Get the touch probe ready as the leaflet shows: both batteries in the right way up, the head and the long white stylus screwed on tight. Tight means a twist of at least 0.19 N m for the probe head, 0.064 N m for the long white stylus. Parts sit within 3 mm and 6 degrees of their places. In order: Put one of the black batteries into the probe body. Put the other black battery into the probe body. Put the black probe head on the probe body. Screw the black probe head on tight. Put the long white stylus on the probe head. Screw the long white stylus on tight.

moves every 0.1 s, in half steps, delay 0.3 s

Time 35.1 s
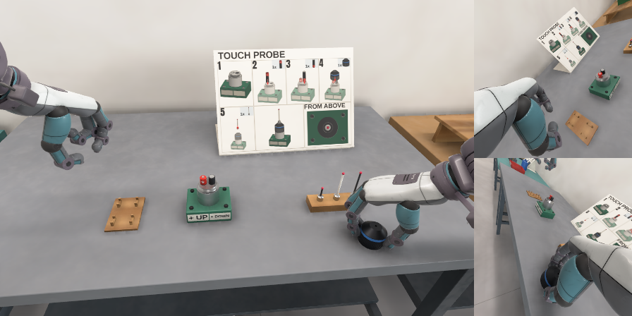C536 R569614346500600501423500564041t522526653i534587654m508587654e704549324 L425580362500600500466500406013t524465633i526418636m509445593e415542228

R498458499
R500462500
R500474500
R500486500
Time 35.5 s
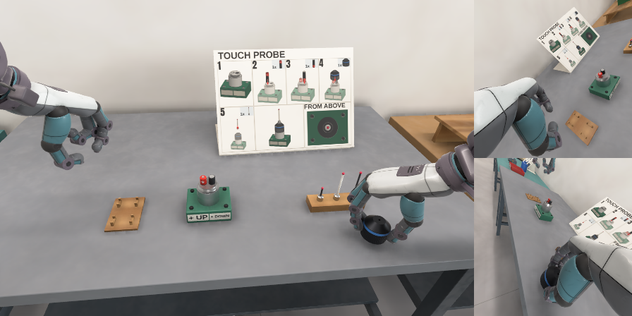C536 R569609346500600501423499564041t522526653i534587655m508587654e705547324 L425580362500600500466500406013t524465633i526418636m509445593e415542228

hold
hold
hold
R487496503 L500500500
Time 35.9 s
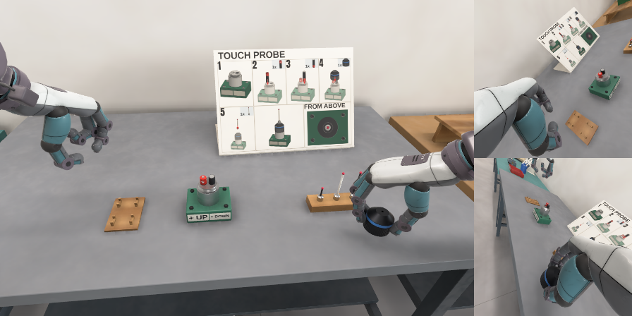C536 R569604346500600501423500564041t522526653i534587655m508587654e705545325 L425580362500600500466500406013t524465633i526418636m509445593e415542228

R471492507
R444486514
R421482520t502533491e421546551
R401476525
R393472528
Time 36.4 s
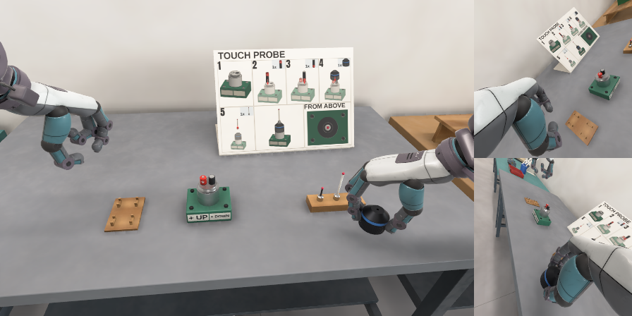C536 R565603347500600501423500564041t522526653i534587655m508587654e702547326 L425580362500600500466500406013t524465633i526418636m509445593e415542228

R390472526500498500500
R393474525
R393474525
R393472525
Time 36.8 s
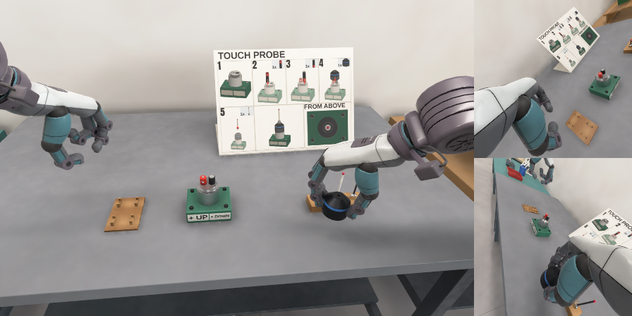C536 R545598352500600500423500563041t522526653i534587655m508587654e684557338 L425581362500600500466500406013t524465633i526418636m509445593e415542228

R392472527502498501500
R393474528
R392474530
R393474528
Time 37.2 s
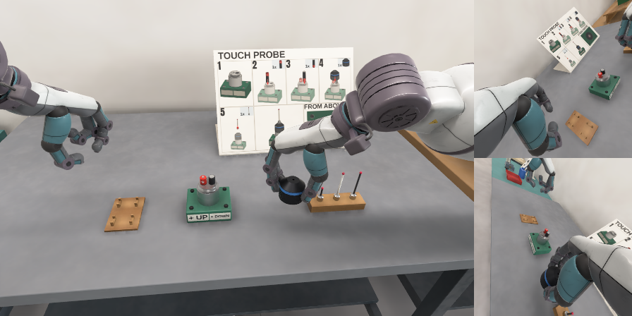C536 R523593357501600500422501563040t522526653i534587655m508587654e659562347 L425580362500600500466500406013t524465633i526418636m509445593e415542228

R397476526504498501500
R406478523
R419482519t501532491
R432488516
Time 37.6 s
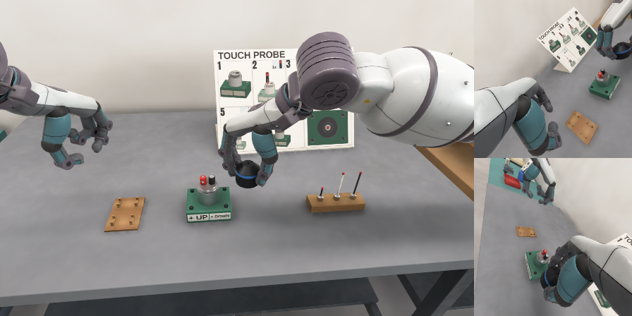C536 R501588363501600500422501562040t522526653i534587655m508587654e636562353 L425581362500600500466500406013t524465633i526418636m509445593e415542228

R453506513
R470518508
R486522504
R496516502
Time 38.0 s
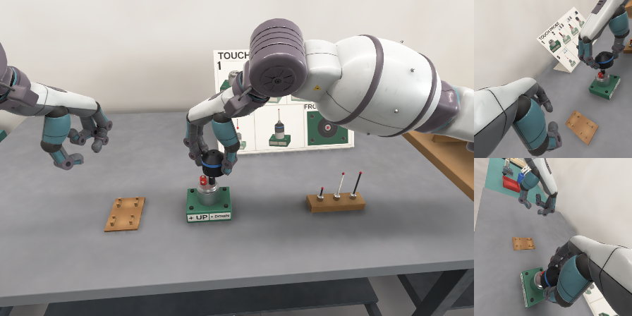C536 R485585367501600501421500561040t521526653i534587655m508587654e619559355 L425581362500600500466500406013t524465633i526418636m509445593e415542228

R502508501
hold
hold
R500504500
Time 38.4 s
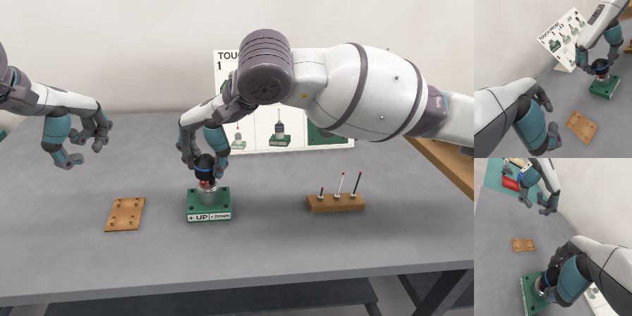C536 R482589368500600501421500561040t521526653i534587655m508587654e615561355 L425581362500600500466500406013t524465633i526418636m509445593e415542228

R500508500
R500514500
R500516500
R500520500e504516493
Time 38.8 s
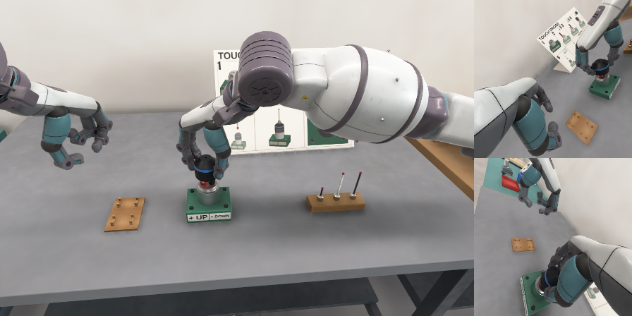C536 R482589368500600501421499561040t521526653i534587655m508587654e616561355 L425581362500600500466500406013t524465633i526418636m509445593e415542228

R500518500
R500518500
R502514501
R503512500
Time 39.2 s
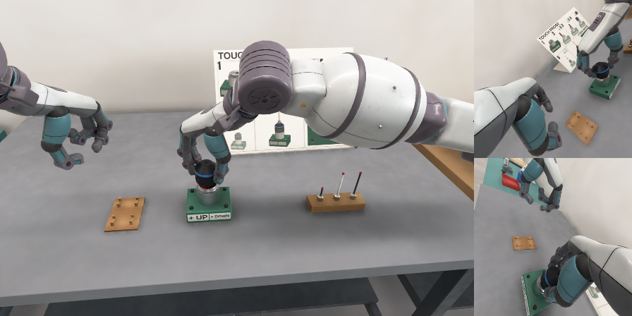C536 R482593368500600501421499562040t521526653i534587655m508587654e616563354 L425580362500600500466500406013t524465633i526418636m509445593e415542228

R501508498502502501500
R500504500502518501500
R500502500500536500500
R499500502500560500500
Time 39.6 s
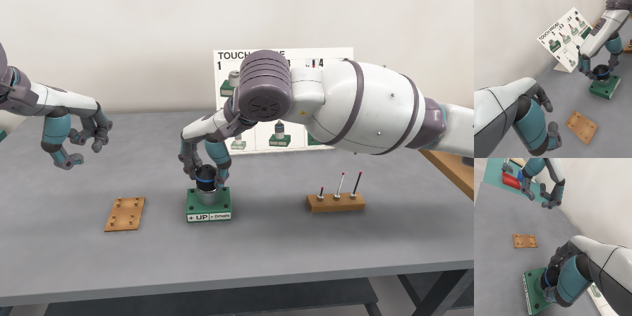C536 R482596368500600501421499562040t521526653i534587655m508587654e616564353 L425581362500600500466500406013t524465633i526418636m509445593e415542228

R500500500500578500500e438502493
R500500500501592498500e420492493
R498500499500598497500e406472497
R498500499500598497500e404446506
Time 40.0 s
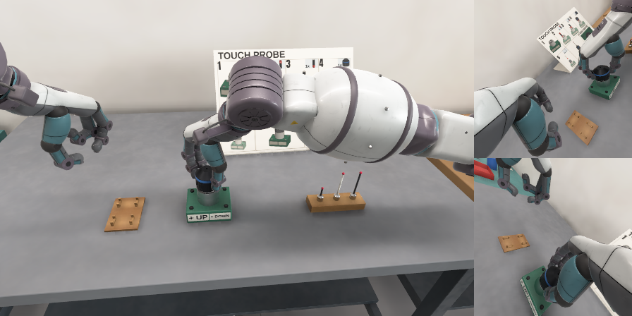C536 R482596368500600501444499583040t520526653i534587655m508587654e612566352 L425580362500600500466500406013t524465633i526418636m509445593e415542228

R498500499501596496500e406426510 Le497494497
R498500499501588496500e412396515
R498500499500578497500e422370518
R500500500500570497500e432366513
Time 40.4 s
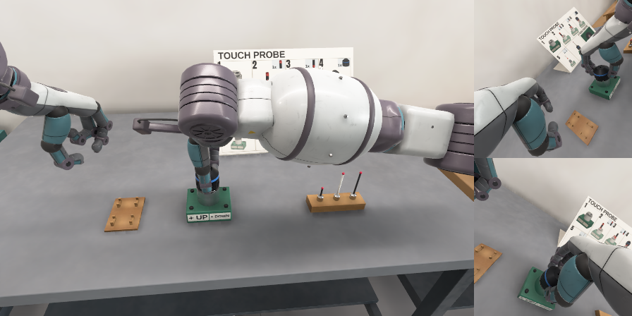C536 R482596368500600500508500600040t520526653i534587655m508587654e596562351 L425581362500600500466500406013t524465633i526418636m509445593e415542228

R500500500500568497500t505532491i497483495m500483494e432384501
R500500500498582499500e425396487
R500500500498600499500e417408475
R500500500498610499500e419428466
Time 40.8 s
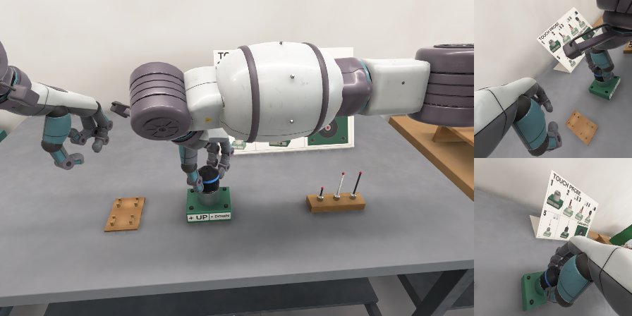C536 R482596368501600501559499581040t520526653i534586655m508587654e581539355 L425581362500600500466500406013t524465633i526418636m509445593e415541228

R500500500497614497500e429446464
R500502500497614500500e440452466
R500500500497614500500e460472477
R499500502499614502500e486504491
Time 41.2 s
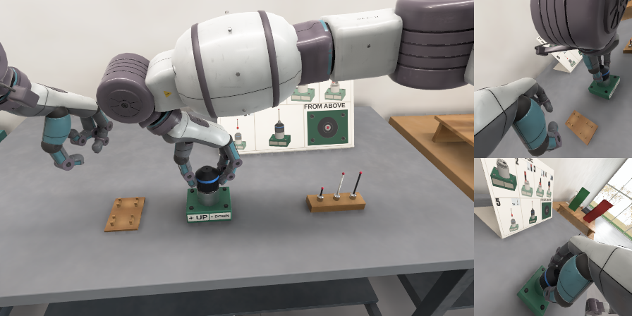C536 R482596368501600500597499524040t521526653i534587654m508587654e565521351 L425581362500600500466500406013t524465633i526418636m509445593e415541228

R499502502497616500500e514528509
R499500502499616502500
R499502502499614502500
R500502500497614503500
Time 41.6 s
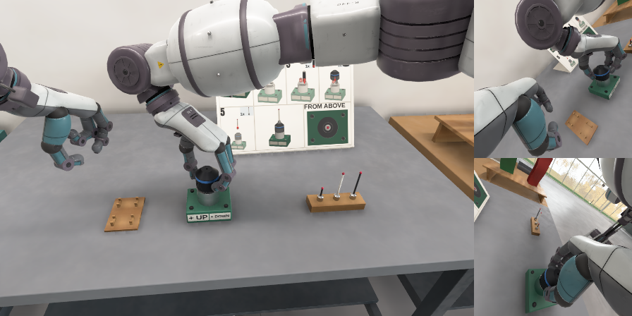C536 R482596368500600500584499446040t521526653i534587654m508587654e557516346 L425581362500600500466500406013t524465633i526418636m509445593e415541228

R502502501497614503500
R502500501499616504500e631516552
R500500503499614504500e641508547
R500500503498604506500e630496538
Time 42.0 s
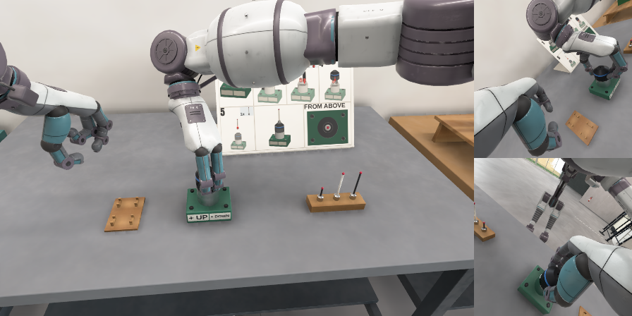C536 R482596368500600500519500402040t521526653i534587654m508586654e569520353 L425580362500600500466501406013t524465633i526418636m509445593e415541228

R502500501498590506500
R500500500499570504500
R500500500499548504500
R500500500499526504500
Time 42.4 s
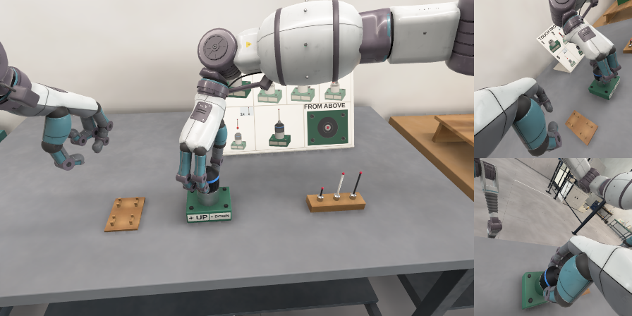C536 R482596368500600500447500415040t521526653i533587654m508586654e594520361 L425581362500600500466500406013t524465633i526418636m509445593e415541228

hold
R500500500500502503500
Rt502533491
Rt501528493i498485497m500487496
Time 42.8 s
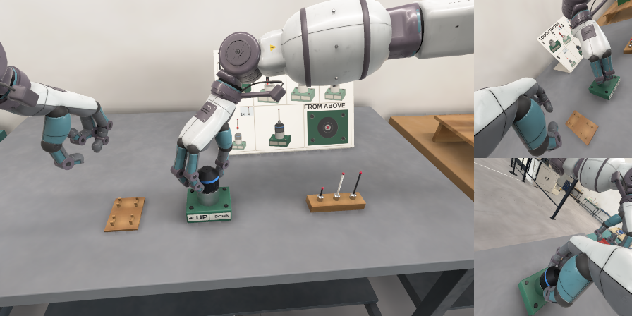C536 R482596368499600500424499435040t521526653i533587654m508586654e605517364 L425580362500600500466500406013t524465633i526418636m509445593e415541228

R500502500500500500500t500512498i499494499m500494498
R500504500500500497500t500499500i500500499m500499500
R499504502500498497500i500501500m500501500
hold
R502504501500496500500t500500499i500501500m500501500
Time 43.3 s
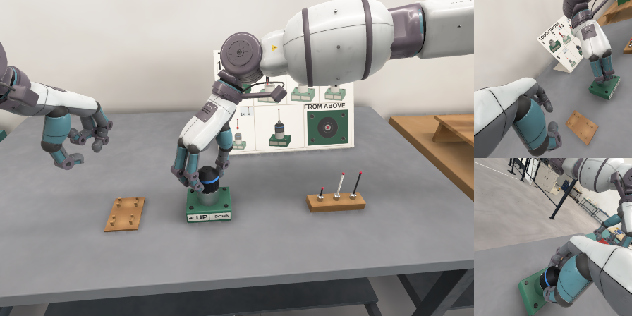C536 R482596368499600500424499435041t521526653i534587655m508587654e606517364 L425580362500600500466500406013t524465633i526418636m509445593e415541228

R502502501500490500500t500499500i500502500m500502500
R500502500500478500500t500495500i500506500m500506500
R498500499500462500500t500493500i500510500m501511499
R498500499500440500500
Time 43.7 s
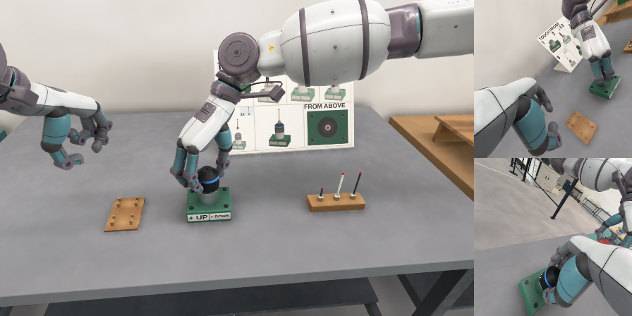C536 R482597368500600500425500434045t521524653i534589655m508588655e605517364 L425581362500600500466500406013t524465633i526418636m509445593e415541228

R499500502500420500500t500497500i500504500m501505500
R497500500501400498500
R498500499501386498500
R497498497503378497500m500499500
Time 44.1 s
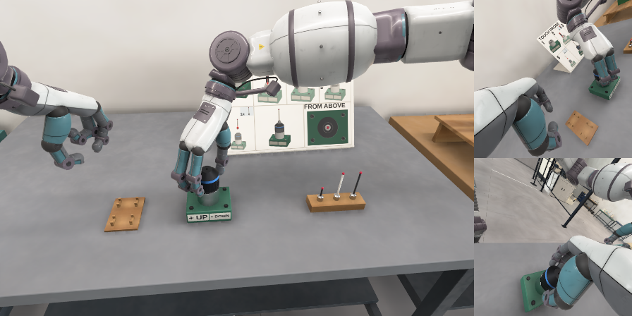C536 R482597368499600500444499417060t521518653i534598655m509598654e598520362 L425580362500600500466500406013t524465633i526418636m509445593e415541228

R498498499503376497500t500501500
R498496499504376495500e391474446
R498498499504376495500e419466456
R498498499504376495500
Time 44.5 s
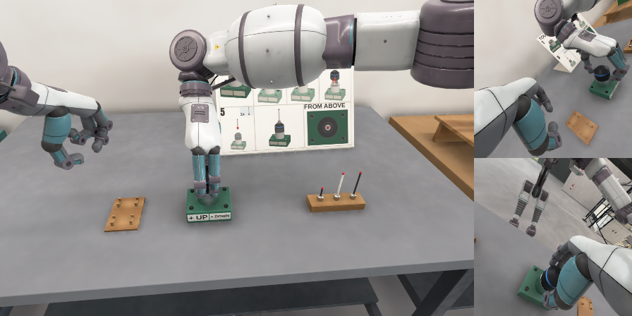C536 R482597368498600499517499401062t521517653i534599655m509599654e575523355 L425581362500600500466500406013t524465633i526418636m509445593e415541228

R498500499504376498500e473448485
R499496502504376498500e491422495
R500494503504376498500e510416503
R503502500504378498500e528428513
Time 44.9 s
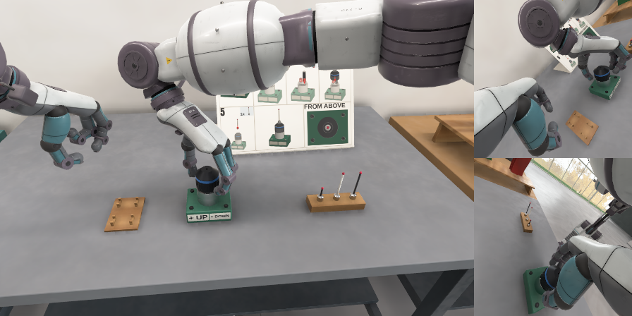C536 R482597368499600498587500450061t521517653i534599655m509599654e559518347 L425581362500600500466500406013t524465633i526418636m509445593e415541228

R502496501503380500500e549442523
R503498500502380501500e565450528
R502500501502380501500e575450531
R500500500502378501500e591462537
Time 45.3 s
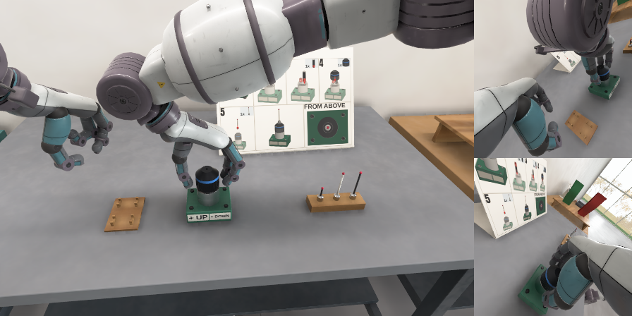C536 R482597368500600499594500534061t521517653i534599655m509599654e560503348 L425581362500600500466500406013t524465633i526418636m509445593e415541228

R500502497499376502500
R500494500500376503500
R503496500499376504500
R504500498499386504500e607484524
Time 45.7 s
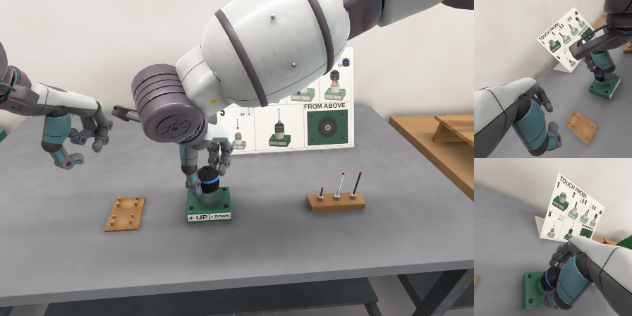C536 R482598368502600500537500593061t521517653i534599655m509599654e574494354 L426581362501600500466500406013t524465633i526418636m509445593e415541228

R503498500499402504500
R500496500499424504500
R500502500497446503500
R499498502497468503500
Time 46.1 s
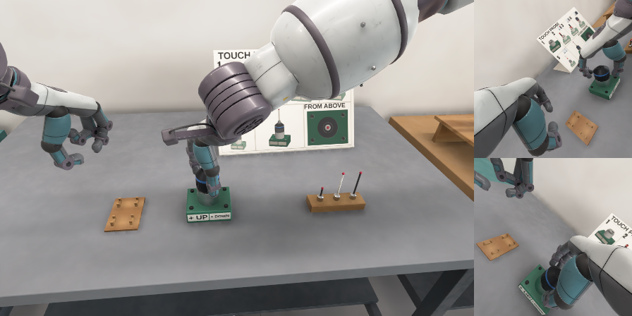C536 R482597368502600501454500589061t521517653i534599655m509599654e595490360 L425581362500600500466500406013t524465633i526418636m509445593e415541228

hold
hold
hold
Rt500502500i500498500m500498500
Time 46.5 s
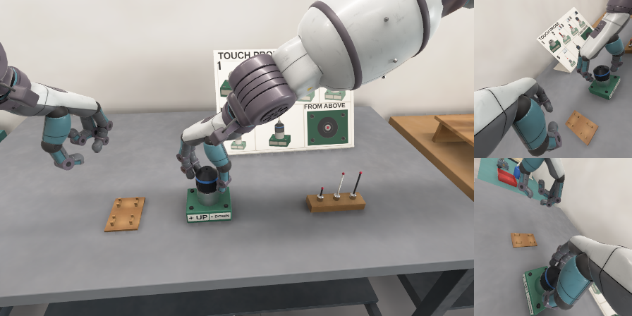C536 R482597368501600501422500563061t521517653i534599655m509599654e604488361 L425581362500600500466500406013t524465633i526418636m509445593e415540228

Rt500505500i500495500m500495500
Ri500495500
Rt500504500i500495500m500495500
Rt500504500i500495500m500495500
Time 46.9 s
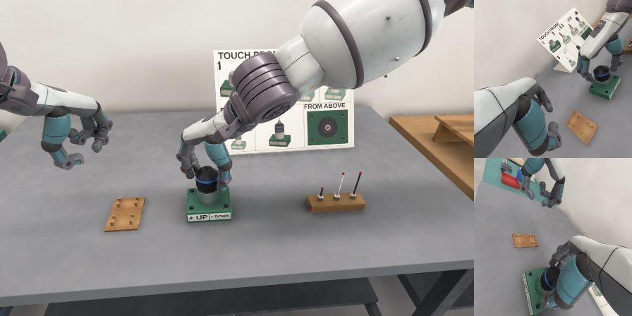C536 R482597368500600501422500562060t521518653i534598655m509598654e605488361 L425580362500600500466500406013t524465633i526418636m509445593e415540228

Ri500495500m500495500
Rt500504500i500495500m500495500
Rt500499500i500495500m500495500
R500500500500506500500t500501500i500499500m500499500
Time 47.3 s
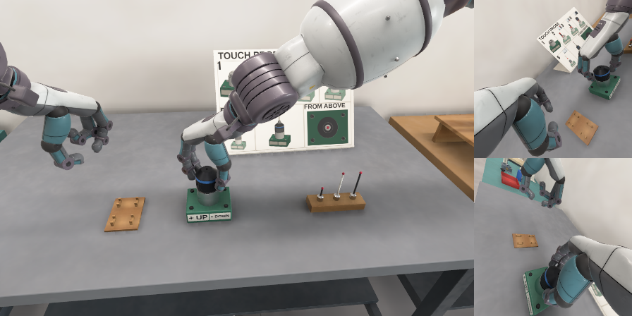C536 R482597368500600501422500562049t521523653i534592655m509592654e605488361 L425581362500600500466500406013t524465633i526418636m509445593e415540228

R500502500500522500500t501514498i499494499m500494498
R501502498500544500500t502528494i498489497m499490496
R501500498500568500500t503533491i498485496m499486495e451506493
R498500499501590498500m499486495e423504486
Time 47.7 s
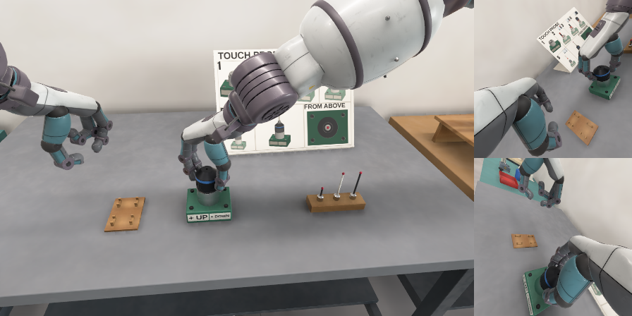C536 R482597368500600500424500565045t521523653i534588655m509589655e605488361 L425581362500600500466500406013t524465633i526418636m509445593e415540228

R497500500501608498500t503532491i498482496m499484495e403510479
R497500500501618498500e391518472
R499500502500624497500t504532491m500484495e388530469
R499500502501626496500
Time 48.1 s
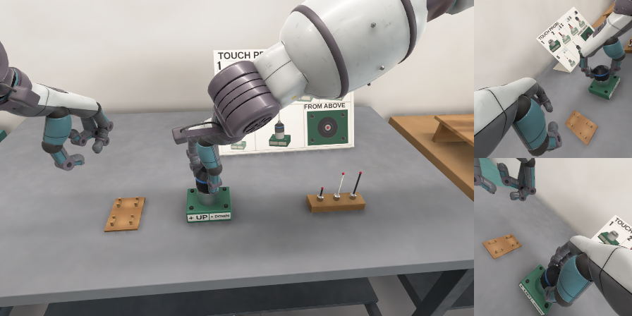C536 R482597368499600500466500594041t521527653i534588654m509588654e597490360 L425581362500600500466500406013t524465633i526418636m509445593e415541228

R498500499501626496500
R498500499501624496500
R498500499500624497500
R498500499498624499500
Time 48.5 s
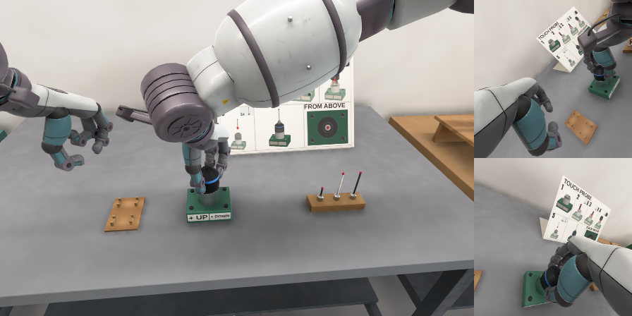C536 R482597368499600500550501587040t520526653i534587655m509587654e576496355 L425581362500600500466500406013t524465633i526418636m509445593e415541228

R498500499498624499500
R498500499498624499500e465554479
R499500502498624499500
R499500502498624499500
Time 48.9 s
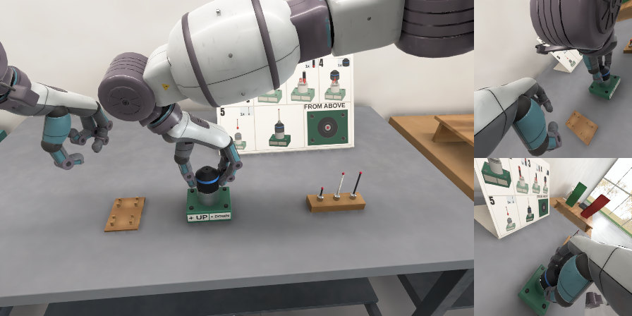C536 R482597368499600500598501517040t520526653i534587655m509587654e562509349 L425581362500600500466500406013t524465633i526418636m509445593e415541228

R500500500499626502500
R500500500499626502500t505533491
R500500500499624502500
R500500500499624502500e614512554
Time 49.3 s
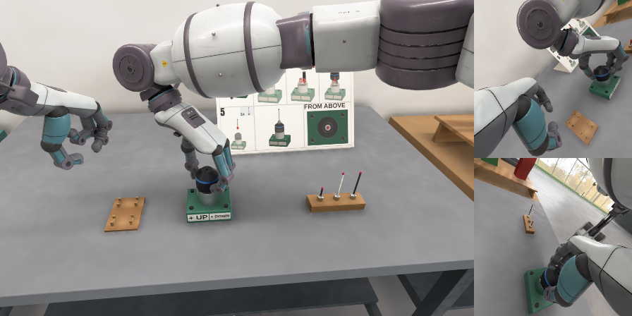C536 R482597368501600500576500435040t520527653i534587655m509587654e559519347 L425581362500600500466500406013t524465633i526418636m509445593e415541228

R502500501499624504500e639504556
R502500501499622504500e646498549
R502498501498608506500e633492538
R502500501498590506500
